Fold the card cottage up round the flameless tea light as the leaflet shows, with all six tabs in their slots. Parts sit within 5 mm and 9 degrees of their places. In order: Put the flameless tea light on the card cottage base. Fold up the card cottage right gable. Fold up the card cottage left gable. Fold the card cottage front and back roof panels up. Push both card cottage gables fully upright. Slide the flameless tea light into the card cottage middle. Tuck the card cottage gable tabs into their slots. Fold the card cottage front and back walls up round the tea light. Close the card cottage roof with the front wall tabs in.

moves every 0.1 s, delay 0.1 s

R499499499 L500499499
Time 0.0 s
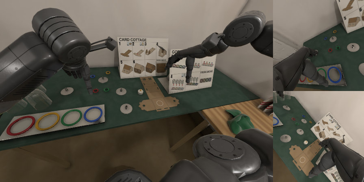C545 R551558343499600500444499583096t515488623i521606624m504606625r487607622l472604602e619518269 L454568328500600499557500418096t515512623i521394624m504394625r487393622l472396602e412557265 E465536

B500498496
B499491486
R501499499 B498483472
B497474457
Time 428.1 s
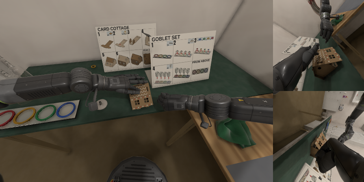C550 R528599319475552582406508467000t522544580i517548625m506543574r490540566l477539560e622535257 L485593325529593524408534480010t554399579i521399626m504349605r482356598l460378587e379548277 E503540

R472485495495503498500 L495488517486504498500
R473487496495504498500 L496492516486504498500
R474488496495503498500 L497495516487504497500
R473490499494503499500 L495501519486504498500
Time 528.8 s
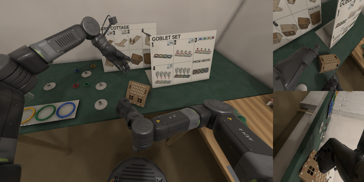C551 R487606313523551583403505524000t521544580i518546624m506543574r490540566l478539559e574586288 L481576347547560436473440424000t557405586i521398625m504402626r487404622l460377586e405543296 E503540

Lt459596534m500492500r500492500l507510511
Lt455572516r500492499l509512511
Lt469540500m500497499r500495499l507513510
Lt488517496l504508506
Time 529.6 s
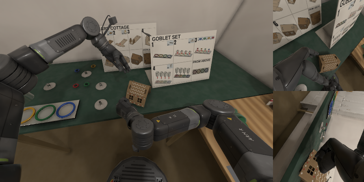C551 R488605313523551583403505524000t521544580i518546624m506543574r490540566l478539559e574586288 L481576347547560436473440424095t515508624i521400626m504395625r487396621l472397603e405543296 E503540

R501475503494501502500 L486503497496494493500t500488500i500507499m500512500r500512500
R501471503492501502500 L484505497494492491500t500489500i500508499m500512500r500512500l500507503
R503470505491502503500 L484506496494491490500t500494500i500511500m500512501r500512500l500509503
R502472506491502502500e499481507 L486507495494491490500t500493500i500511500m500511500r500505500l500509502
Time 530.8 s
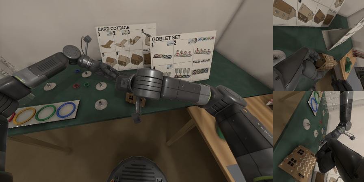C550 R489583324520578560404504527000t521544580i518546624m506543574r490540566l478539559e574572293 L470584344582522448474434430048t515484625i521421626m504421625r487420621l472418609e386558282 E503540

R503493519491501503500 L499511495494491490500
R503495518491501502500 L501510494495492490500
R503498519492501502500 L504511493495492490500
R503499519492501503500 L506511491494492491500e492510488
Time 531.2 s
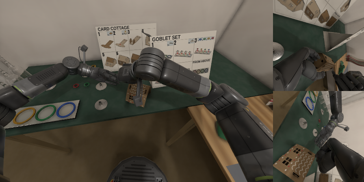C550 R490582331518585549404505528000t521544580i518546624m506543574r490540566l478539559e574570294 L469588343590507457473432432049t515485625i521421626m504421625r487420621l472418609e382564277 E503540

R504501519492501503500 L507512489494492491500
R504502516493500503500 L507510489495493492500
R503503512495500502500 L506508491497494494500
R502502507496500501500 L505505493498496496500
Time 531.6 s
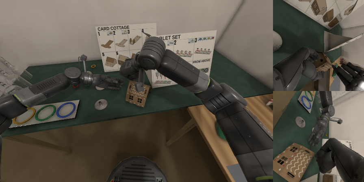C551 R491582338515590540404504528000t521544580i518546624m506543574r490540566l478539559e573570294 L472592339594494466471430434049t515485625i521421626m504421625r487420621l472418609e378568272 E503540

R502501503
L501500498
hold
hold
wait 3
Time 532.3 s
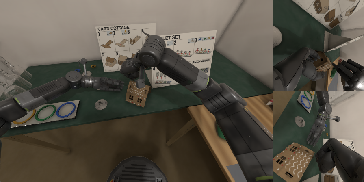C551 R491583339515591537404505528000t521544580i518546624m506543574r490540566l478539559e573570294 L473593339594491469471430434049t515485625i521421626m504421625r487420621l472418609e378570271 E503540

R502499499
hold
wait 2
R501500499 L502499499500500499500
R501502499 L504499499499501499500
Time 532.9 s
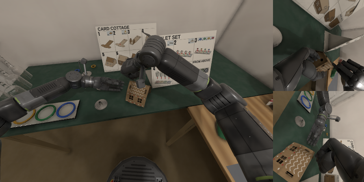C551 R492583339515591537404505528000t521544580i518546624m506543574r490540566l478539559e573570294 L473593339594491468471430434049t515485625i521421626m504421625r487420621l472418609e378570271 E503540

R501504500 L506499499499502498500e505509503
R501505500 L507499498499502498500e506511503
R501505500 L507500497500502498500e506512502
R501504500 L507499497500503498500e506510503
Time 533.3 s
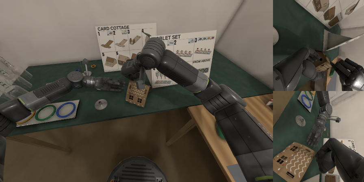C551 R492585339515592537404505528000t521544580i518546624m506543574r490540566l478539559e573571294 L474593338594488467468430436049t515485625i521421626m504421625r487420621l472418609e379572271 E503540

R501504500 L508499496500503497500
R501505500 L508499496499502497500
R501504500 L508498496499502498500
R502505499i500502501 L508498496500502498500
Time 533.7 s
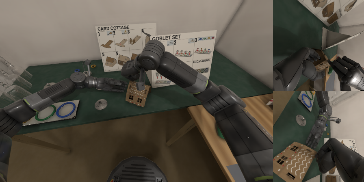C551 R491587340515591538404504528000t521544580i518545624m506543574r490540566l478539559e574572293 L477592337592484464463431437049t515485625i521421626m504421625r487420621l472418609e381575272 E503540

R502506499 L508499496500502498500e506509502
R502506500 L509499496500502498500e506510501
Ri499504501 L509498496e504508501
Ri499505502 L508497496500501499500
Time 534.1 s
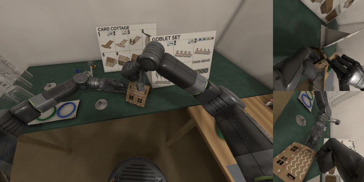C550 R491587340515591538404504528000t521544580i518544623m506543574r490540566l478539559e574573293 L480593336590482461460432439049t515485625i521421626m504421625r487420621l472418609e383578273 E503540

L507498496
Ri499506502 L506498497500501499500
Ri499507502
hold
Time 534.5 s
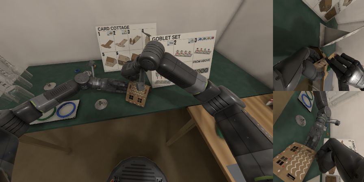C550 R491587340515591538404504528000t521544580i518545623m506543574r490540566l478539559e574573294 L482592335590481460459432439049t515485625i521421626m504421625r487420621l472418609e384579274 E503540

hold
Ri498509503 L503498498498500501500m499499501
Ri498510504 L503497497497500501500
L504497497496501502500
